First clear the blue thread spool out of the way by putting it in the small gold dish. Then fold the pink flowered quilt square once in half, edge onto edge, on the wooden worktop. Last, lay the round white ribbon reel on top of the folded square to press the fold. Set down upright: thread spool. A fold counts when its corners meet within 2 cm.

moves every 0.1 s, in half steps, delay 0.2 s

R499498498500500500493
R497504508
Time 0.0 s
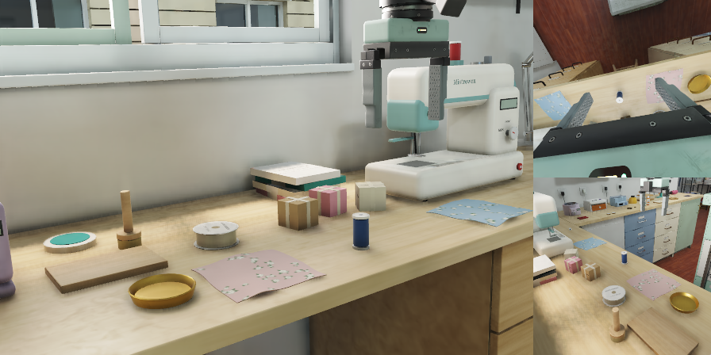C511 R545517429500600500417500444110e572397376

R492516526500500500480
R485528544
R479536560500500500487
R477542570
R477544574502500499488
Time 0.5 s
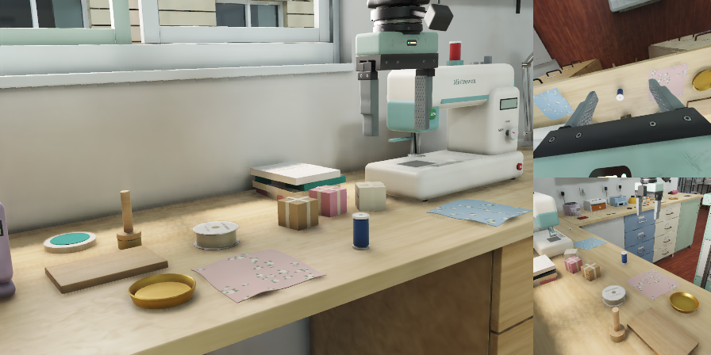C511 R543522437500600499417500444078e571401382

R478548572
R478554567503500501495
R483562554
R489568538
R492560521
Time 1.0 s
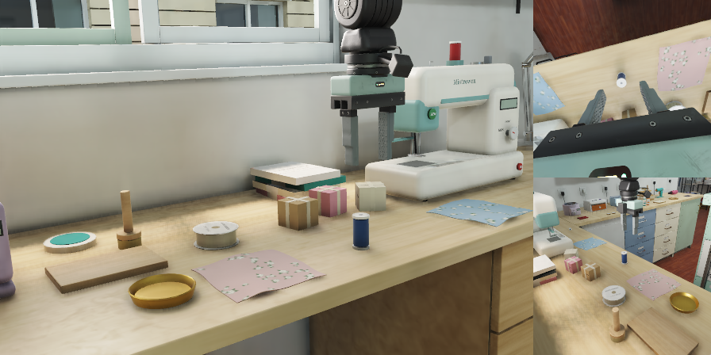C511 R537536457500600500417500444060e566417400

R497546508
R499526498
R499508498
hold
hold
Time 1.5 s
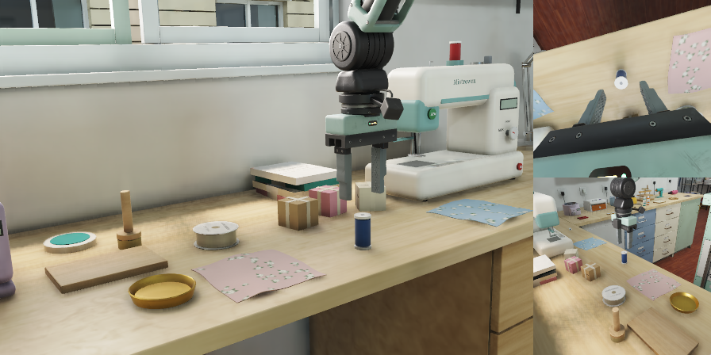C511 R536549461500600500417500444060e563429408

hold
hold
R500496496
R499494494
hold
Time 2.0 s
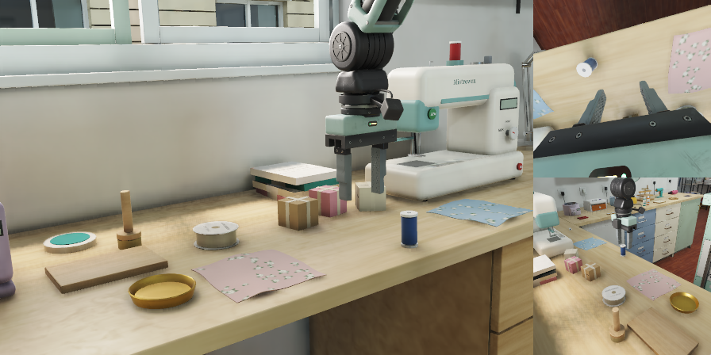C511 R536549461500600500417500444060e563429408

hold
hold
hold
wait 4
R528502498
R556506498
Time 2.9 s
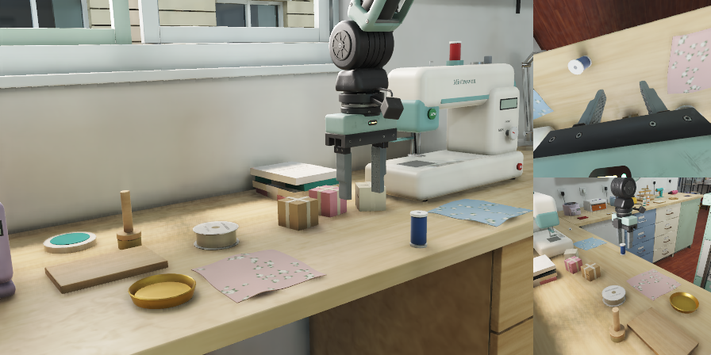C511 R536549461500600500417500444060e563428408

R581510500
R592516499499500498500
R581538498
R552560498
R526562499500500500500
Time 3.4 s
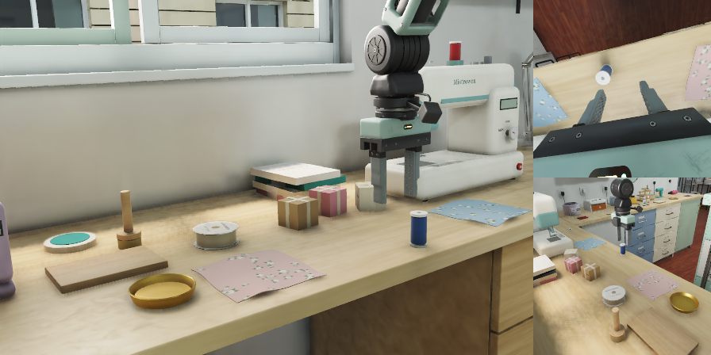C511 R552552461500600500417500444060e572428409

R508548498
R499524498
hold
hold
hold
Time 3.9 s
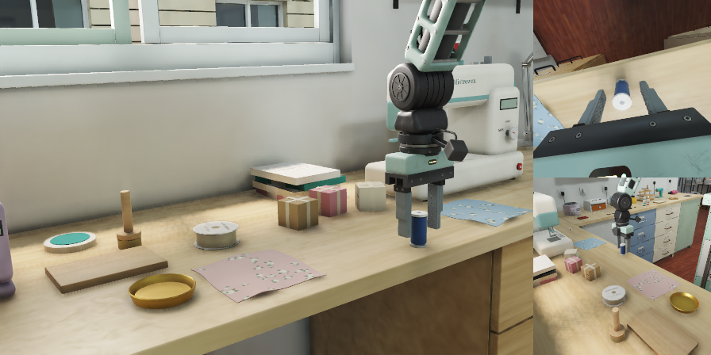C511 R559565461500600499417500444060e575437414

R500498496500500500462
hold
R499496498
R499496498
Re509502500
hold
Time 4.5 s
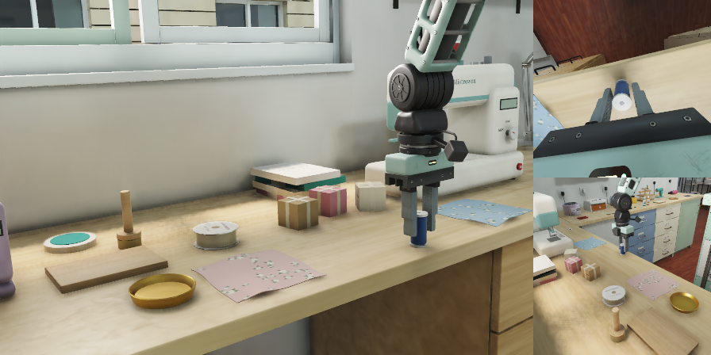C511 R559565461500600499417500444025e575437414

R499494498
R499472498
R498448496
R487424491
R468414484
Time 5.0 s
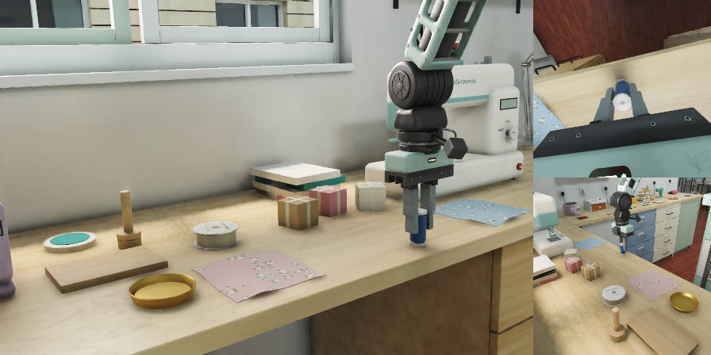C511 R559563461500600499417500444026e577436413

R442430474
R421458462
R407480457
R403492457
R403498457
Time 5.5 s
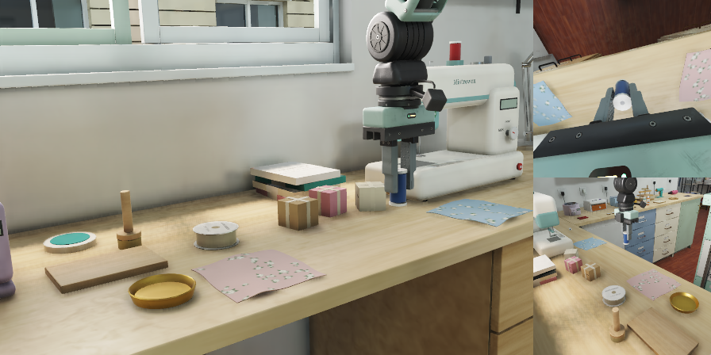C511 R547546456500600500417500444026e571423405

R403498457
R405496456
R405498456
R403498457
R403498457
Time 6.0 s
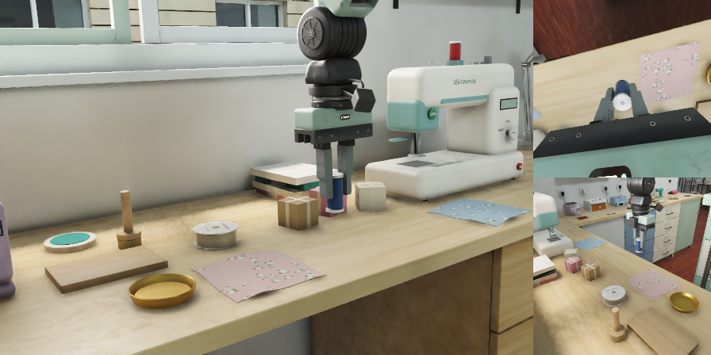C511 R521545445501600499417500444026e553421400

R403498457e446508483
R403498457e446512483
R403498457e445512481
R404498454
R405498456
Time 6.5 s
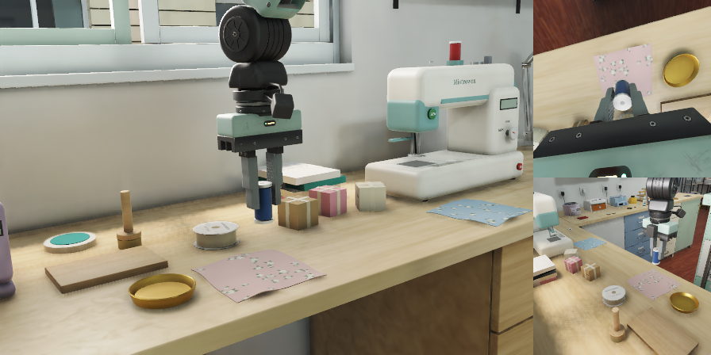C511 R494545434501600499417500444026e537423396

R406500458
R411514460501500502500
R424526465
R457536478
R488538492
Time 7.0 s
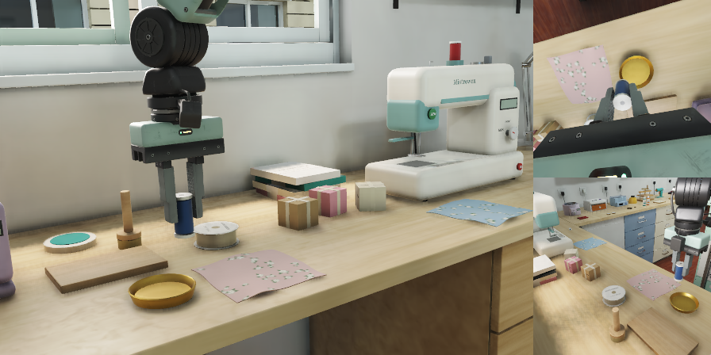C511 R468546422500600500417500444026e521429390

R499524498
R501506497
hold
R502498499
R502500499
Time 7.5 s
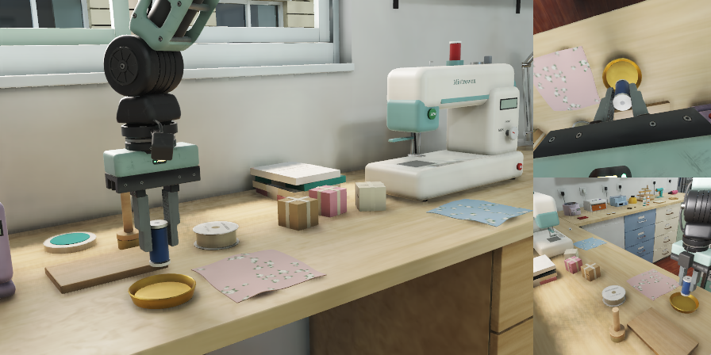C511 R462554420500600500417500444026e515435390

R501514497
R502528495
R501536493
R499536494
R500530496
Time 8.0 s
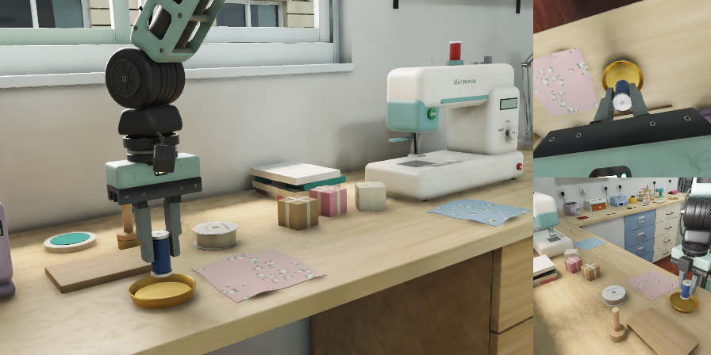C511 R462558419500600500417500444026e514437390

R501520497500500500530
R502508499
hold
hold
hold
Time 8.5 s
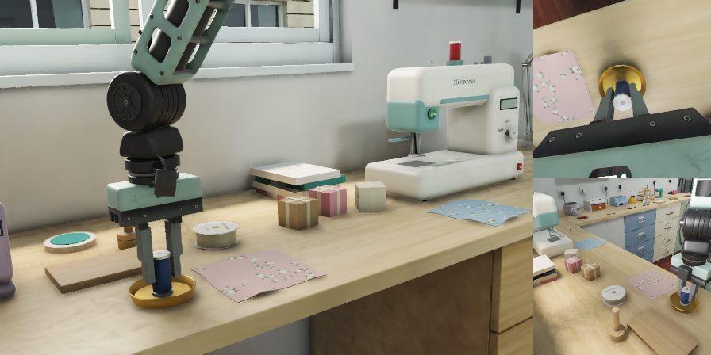C511 R462564419500600499417500444026e512442391

R501498497
hold
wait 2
R499470498
R502442499500500500503
R508418507
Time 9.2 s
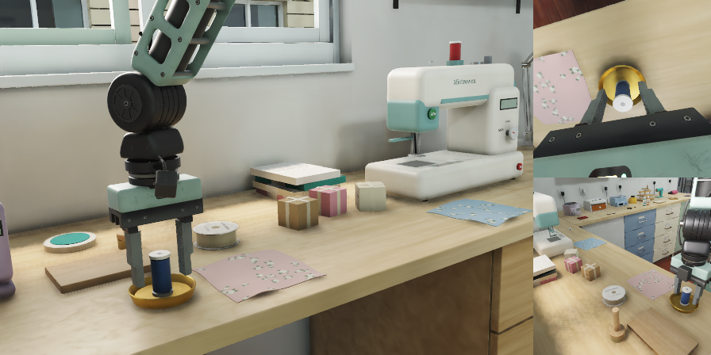C511 R462564419500600499417500444056e512442391

R517410518500502500508
R539434546502504499500
R557468571500504500506e550488532
R568490585500504500500e551506544
R567500583500504500505e548512542
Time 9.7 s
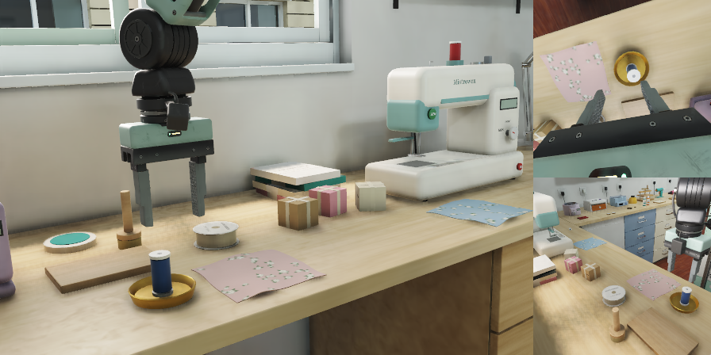C511 R469546426500600500416500446070e520430390

R565520578500504500500
R557542571502504499500
R540570548
R522586523
R510576507500502500500
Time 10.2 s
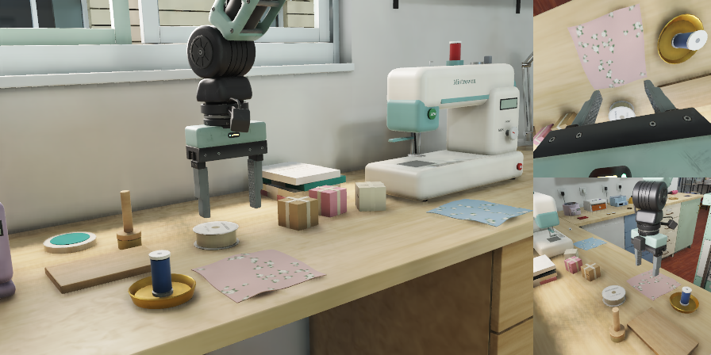C511 R485552448500600500414500449075e531435402

R503554501
R499526498
hold
hold
hold
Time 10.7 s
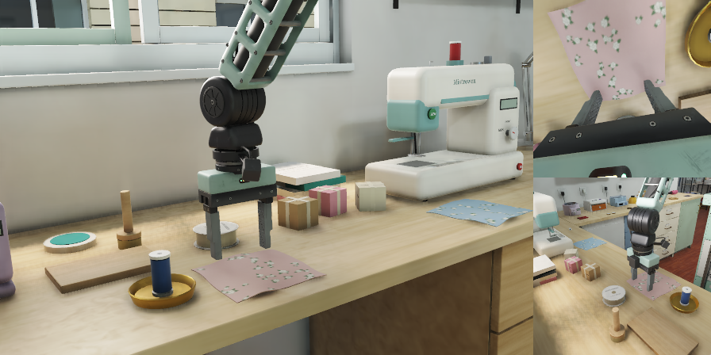C511 R487567450500600500414500449075e529448407

R494508501
R487516501501500502500
R491518500
R497514499
R499510498
hold
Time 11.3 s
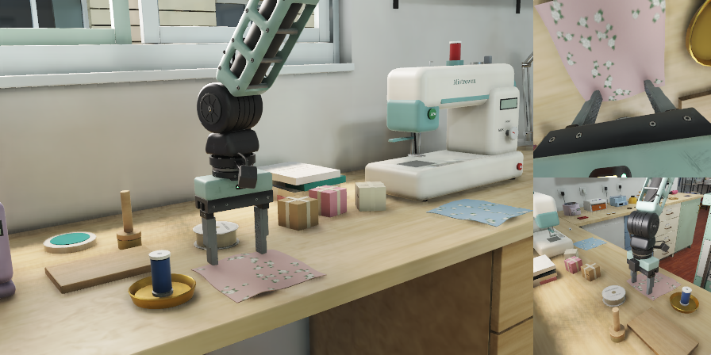C511 R485570450500600500414500449075e528451407

R499506498
R499506498500500500490
R501508497500500500490
R501508497500500500490
R501510497
hold
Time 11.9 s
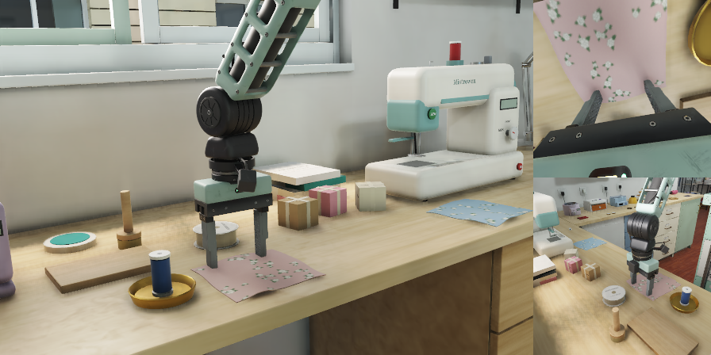C511 R485571451500600500414500449075e528452408

R502510495500500500490
R502508495500500500490
R502508495500500500490
R502506495500500500490
R502506495499500498490
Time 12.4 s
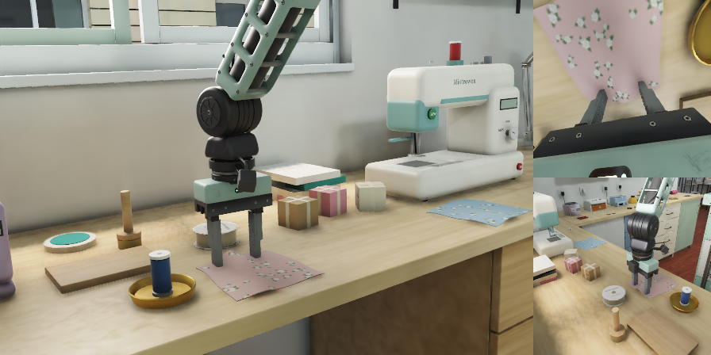C511 R485571451499600501414500449056e528451407

R502506495499500498490
R503506497500500500490
R503506497500500500490
R503506497500500500490
R503506497500500500490
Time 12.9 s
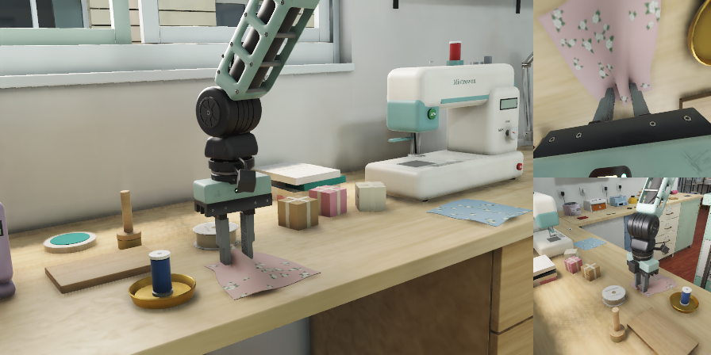C511 R485571451500600501414500449028e528451407

R503506497500500500491
R502506495499500498491
R500506496499500498492
R500504496500500500492
R503494497500500500493
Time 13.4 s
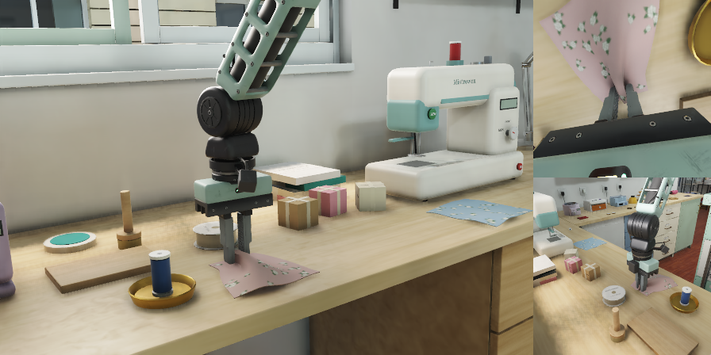C511 R485571451500600501414500450015e528451407

R503484497500500500530
R501484497
hold
hold
hold
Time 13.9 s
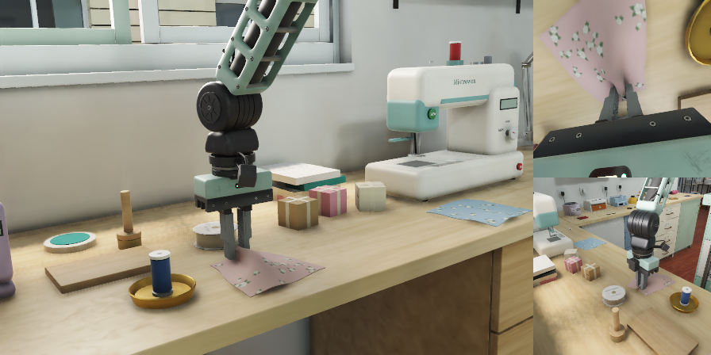C511 R485569450500600501414500450017e528450407

hold
R501494497500500500530
R503478492
R509464482500500500521
R523468459
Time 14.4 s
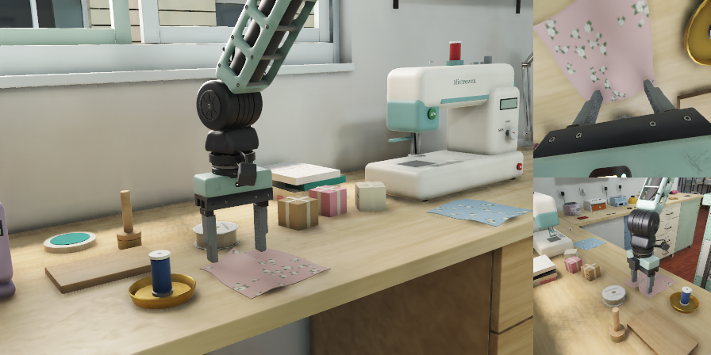C511 R485568450500600500414500450075e528449407

R537482437500500500510
R543494427
R542500430500500500506
R534500445
R522500461
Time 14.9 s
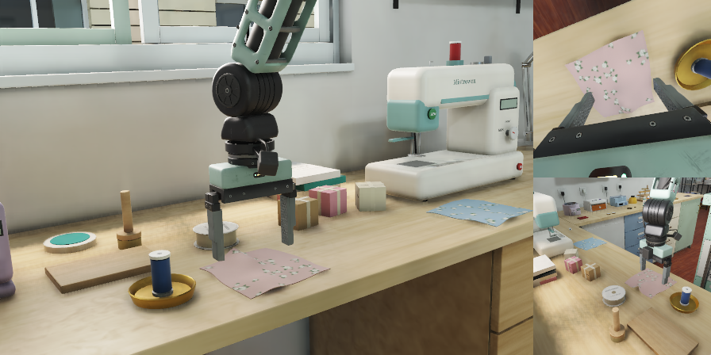C511 R494563436499600501414500450110e531436402

R512500479
R505498491
hold
hold
R510508498500494500500
R521516497499488498500
